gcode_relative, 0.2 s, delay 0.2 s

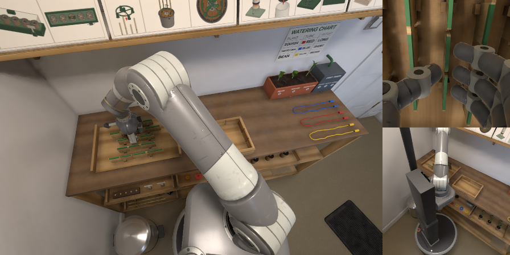R 435 498 88, 6 2 -100, 95 29 6, 12, tips 0 -18 174, 30 17 177, 0 18 177, -30 18 177. Base. Head 5 58. Camera 8 163 885, 53 5 -85, 9 -100 0

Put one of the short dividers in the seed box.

G91 G1 X0.1 Y-0.3 Z-5.0 A0.0 B0.0 C0.0 S12.9
M100 (thumb) 0.0 -13.3 5.4
M100 (index) 0.0 6.3 2.3
M100 (middle) 0.0 6.1 2.4
M100 (ring) 0.0 6.1 2.4
